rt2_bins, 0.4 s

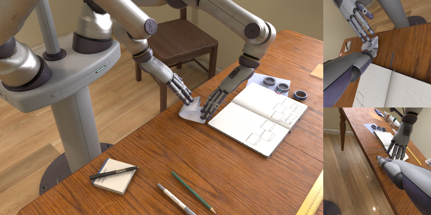R 413 82 787, -16 -8 -98, 89 43 -18, 34, tips 61 114 82, 33 159 106, 5 170 111, -22 160 106. L 658 195 772, 37 -1 -93, 59 78 23, 32, tips 61 -114 82, 33 -158 106, 5 -169 113, -22 -160 106. Camera 943 -562 1441, -47 59 -65, 79 62 0

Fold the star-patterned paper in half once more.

0 128 128 128 128 128 128 173 128 128 128 128 128 128 128 128 128 128 128 128 128 143 128 107 124 168 174 128 128 128 128 127 127 128 128 127 128 128 128
